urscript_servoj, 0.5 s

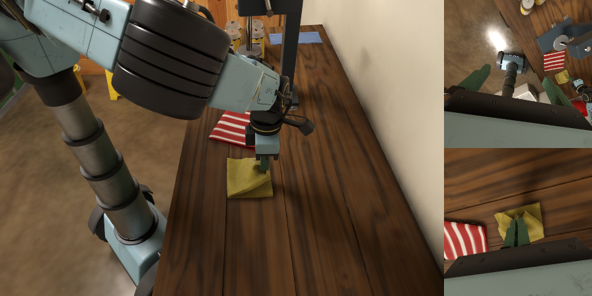R joints 13 92 -52 110 76 -53 69, 267 -497 958, 0 -1 -100, -71 -70 0, 3. L joints 123 10 -96 78 -58 97 -111, 421 -1 1375, 0 0 -100, 0 -100 0, 110. Torso joints 459. Camera -87 -791 1484, 43 55 -71, 74 -67 -7
servoj([0.2258, 1.6055, -0.9002, 1.9203, 1.3351, -0.9331, 1.2017]) # right
rq_move(247) # right
servoj([2.1540, 0.1678, -1.6754, 1.3627, -1.0075, 1.6873, -1.9439]) # left
rq_move(0) # left
set_torso([0.459])

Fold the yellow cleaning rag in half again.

servoj([0.2068, 1.6606, -0.9228, 2.0352, 1.2890, -0.9020, 1.3047]) # right
rq_move(244) # right
